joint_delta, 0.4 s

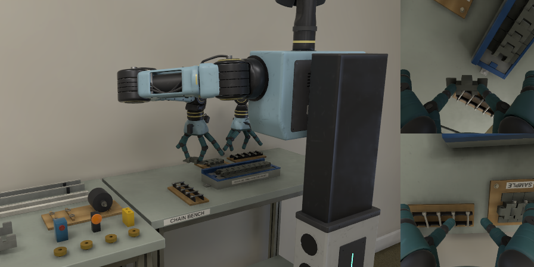R joints 71 33 -83 81 75 -84 -41, 530 -158 67, 0 0 -100, 3 100 0, 112, tips 19 -92 115, 19 92 115, -19 32 132, -19 -30 131. L joints 84 47 -97 116 -101 76 -81, 418 127 106, 5 -7 -100, -88 -47 -1, 112, tips 19 92 115, 19 -91 115, -19 -27 134, -19 26 134. Torso joints 765. Base. Camera -739 828 483, 83 -51 -22, -52 -85 1

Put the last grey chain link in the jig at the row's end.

R500500500500500500500500t500500499i500500500m500500500r500500500 L494447490523495500382500t500500500i500500500m500515497r500485497 B500500500
